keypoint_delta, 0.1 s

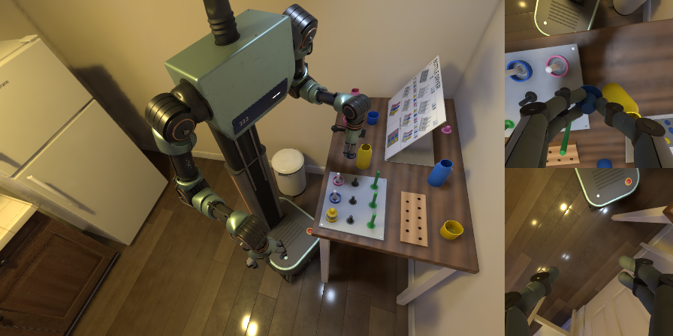R -141 837 264, 0 100 0, 92 0 39, 72, tips 0 -45 146, 12 44 146, -12 44 146. L 225 838 677, 0 100 0, 50 0 87, 11, tips 0 16 145, 12 -12 147, -12 -13 147. Base. Camera 994, -18 77 61, 97 23 0

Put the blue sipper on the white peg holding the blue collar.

R500500501495499497504500500t500500500i500500500m500500500 L500500501494500489505500508t500490496i500507497m500509497 B492482434
